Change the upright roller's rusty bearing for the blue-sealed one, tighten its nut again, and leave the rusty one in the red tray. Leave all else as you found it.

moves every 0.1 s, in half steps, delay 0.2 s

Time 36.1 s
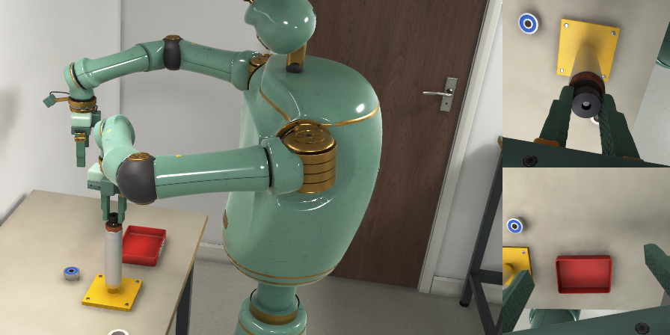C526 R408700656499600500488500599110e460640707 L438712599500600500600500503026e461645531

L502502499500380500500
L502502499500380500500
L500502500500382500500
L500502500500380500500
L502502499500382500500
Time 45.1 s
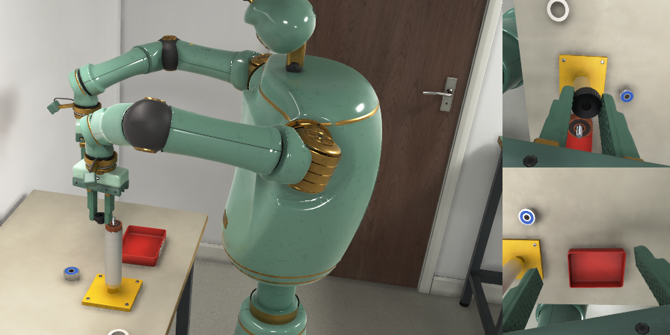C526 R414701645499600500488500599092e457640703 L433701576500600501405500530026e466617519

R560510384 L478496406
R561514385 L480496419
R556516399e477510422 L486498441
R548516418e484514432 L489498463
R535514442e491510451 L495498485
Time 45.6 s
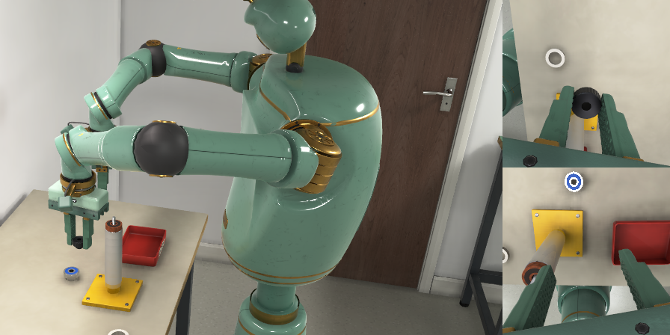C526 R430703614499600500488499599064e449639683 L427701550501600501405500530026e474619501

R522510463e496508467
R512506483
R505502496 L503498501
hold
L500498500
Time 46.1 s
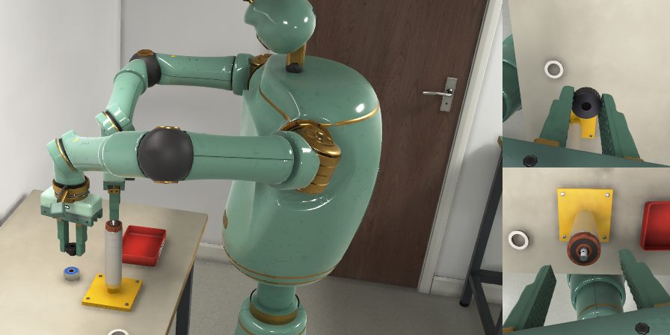C526 R439706599499600500488500599064e446641670 L426700545500600500405500530026e475619499

R500502500
R499514498
R499530498
R499538498
R500538500
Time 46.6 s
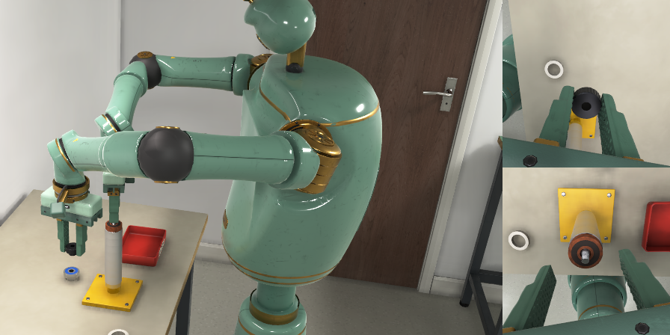C526 R438709599499600500488500599064e446642670 L426700545500600500405500530026e475619499

R502528499
R502516499
R502506499
R502502499
hold
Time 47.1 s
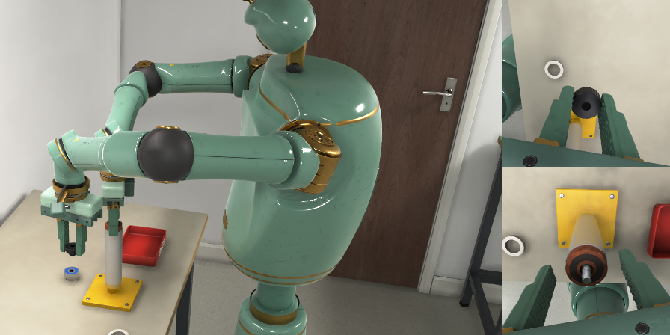C526 R438716599499600500488500599064e447648669 L426700545500600500405500530026e475619499

R500498500501500502460
R500498500501500502460
R502500499500500500460
R502500499500500500490
R502492499500500500490
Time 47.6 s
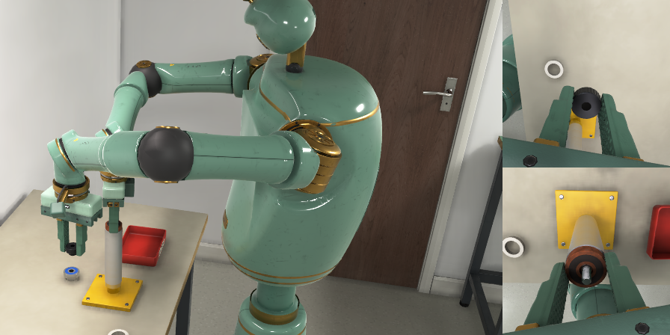C526 R438716599499600500488500599037e447648669 L426700545500600500405500530026e475619499

R501480497500500500490
R499466498
R501454497
R501448497
R500454500
R501468502
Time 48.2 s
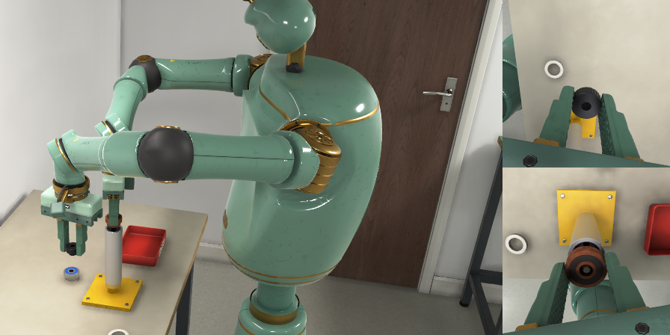C526 R438710599499600500488499599037e446643669 L426700545500600500405500530026e475619499

R501484502
hold
hold
hold
R506498528
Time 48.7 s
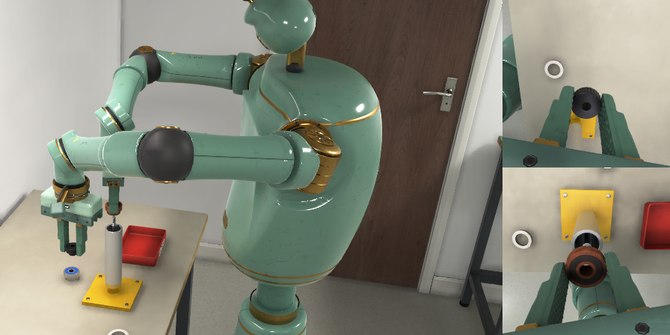C526 R438703599499600500488500599037e446638670 L426700545500600500405500530026e475619499

R514498559
R519496588e518504586
R522498604
R526506612
R526516613
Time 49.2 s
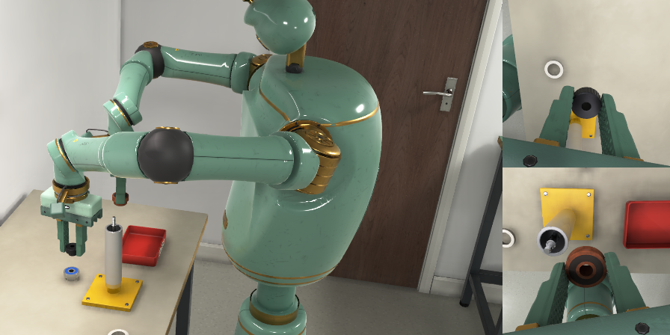C526 R441703616498600500488500599037e450639687 L426700545500600500405500530026e475620499

R521540603
R517562589
R513582567
R511596548
R507606534
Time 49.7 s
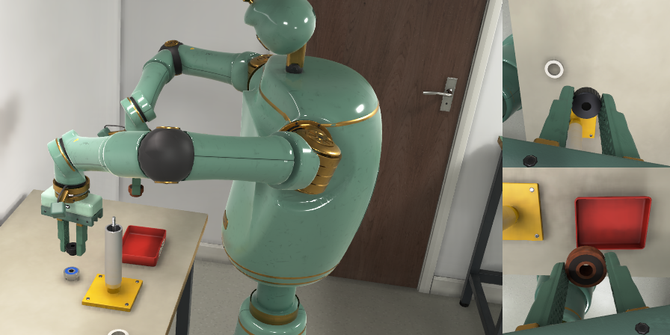C526 R446717641499600500488500599037e463646709 L426700545500600500405500530026e475619499

R505608529
R506594526
R507576523
R506554517
R503536512
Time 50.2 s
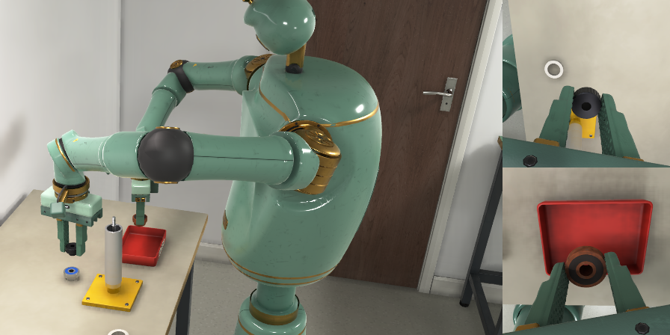C526 R448743649499600500488499599037e469660712 L426700545500600500405500530026e475619499

R501516506
hold
hold
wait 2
R502520499
R501544502
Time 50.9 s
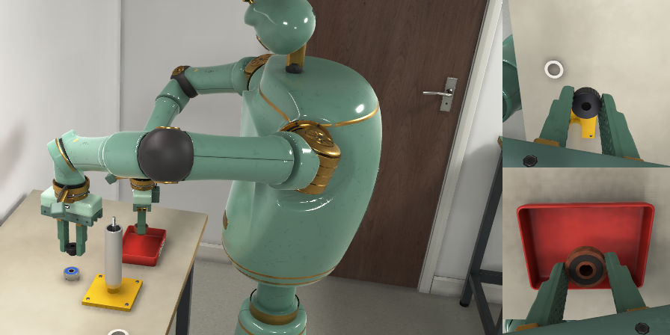C526 R448748651499600500488500599037e470662712 L426700545500600500405500530026e475619499

R501552502
R502546499
R501532497
R500518500
hold
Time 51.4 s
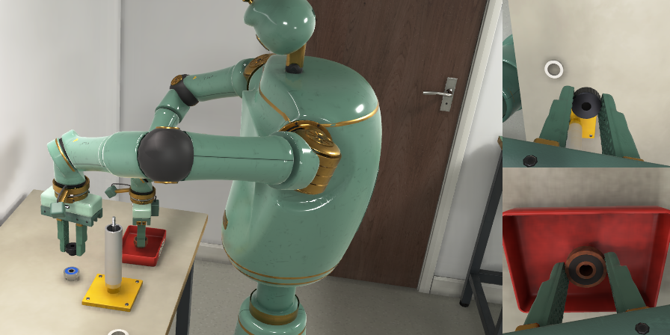C526 R448760651499600500488499599037e470668709 L426700545500600500405500530026e475619499

hold
hold
hold
R502500499500500500517
hold
hold
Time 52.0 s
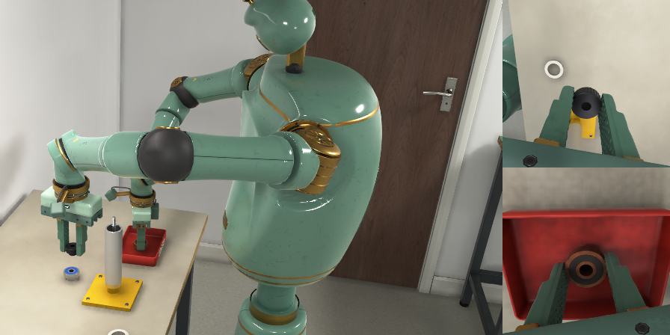C526 R448761651499600500488500599037e470669709 L426700545500600500405500530026e475619499

hold
R500496500
R498478501
R496458500500498500500
R482446491500490500500
R466446478500484500500
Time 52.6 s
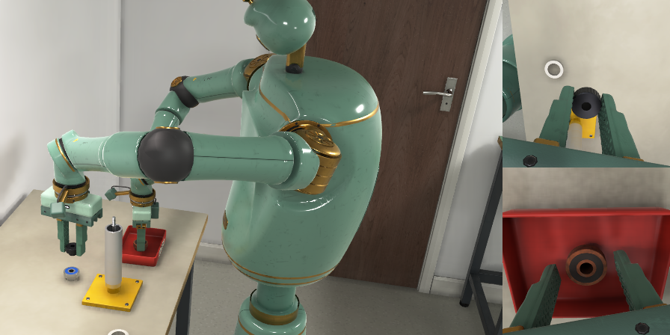C526 R448759651499600500488500599054e470668709 L426700545500600500405500530026e475619499

R439450460500478500500
R416458447500476500510
R403468439500474500500
R401478434500474500500
R405490423500474500500
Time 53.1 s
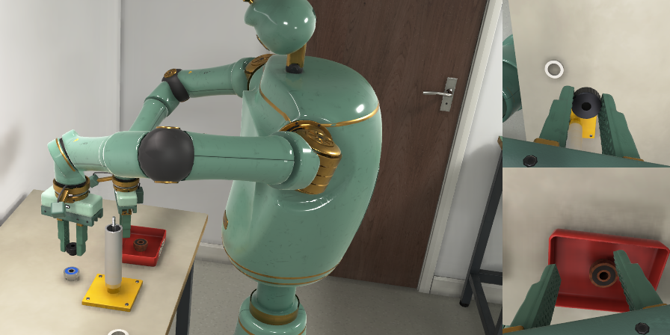C526 R435746643498600500472500596054e463663703 L426700545500600500405500530026e475619499

R412504415500474500500
R437520412501476502500
R465532419501476502500
R486532441499478503500
R495526465499484503500
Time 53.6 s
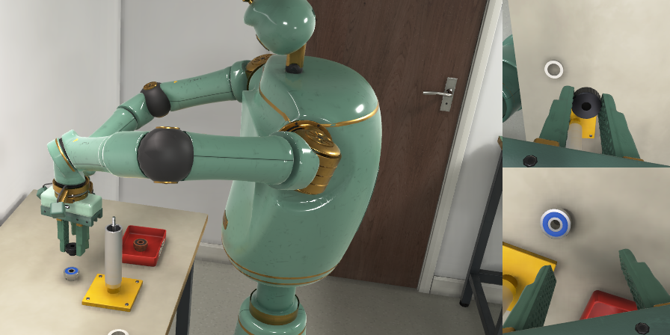C526 R411745622500600500450500587064e452665676 L426700545500600500405500530026e475619499

R500516485499492503500
hold
hold
hold
R501518502
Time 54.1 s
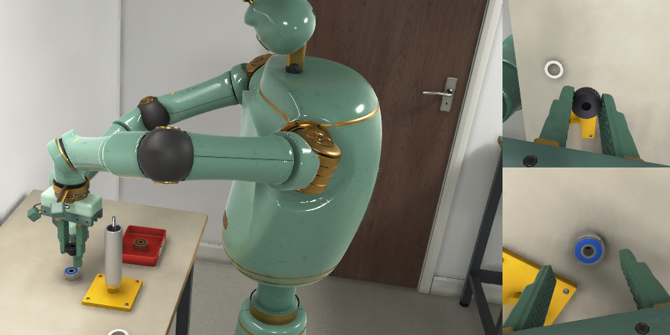C526 R409751612499600499440500580064e452669664 L426700545500600500405500530026e475619499

R500536504
R501546502
R502544499
R504530498
R502514499
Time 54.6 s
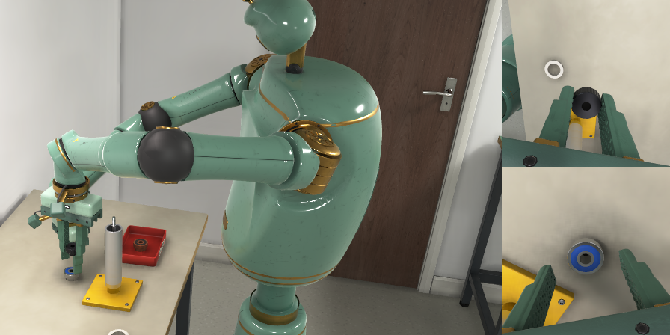C526 R409759613500600499440500580064e455674660 L426700545500600500405500530026e475619499

R500506500
hold
hold
R500498500500500500460
R501498502500500500460
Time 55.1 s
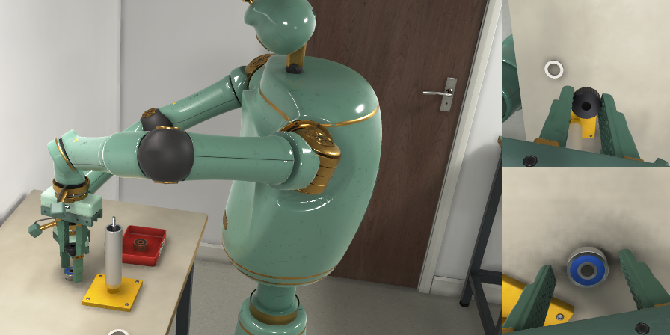C526 R409762613499600499440500580064e455675659 L426700545500600500405500530026e475619499

R501498502500500500460
R502500499500500500462
R502496499
R500484500
R499470503e490478516
